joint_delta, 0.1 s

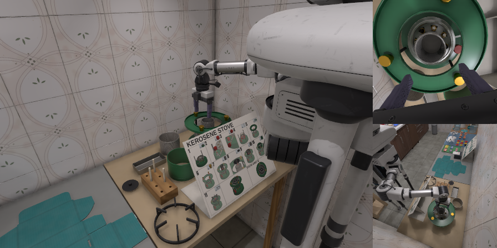R joints 63 107 -95 90 -72 85 -65, 768 -163 237, 0 1 -100, -100 -1 0, 87. Torso joints 658. Base. Camera 21 462 671, 73 -51 -45, -59 -80 -5

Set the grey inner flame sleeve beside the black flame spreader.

R515486489480487495464500
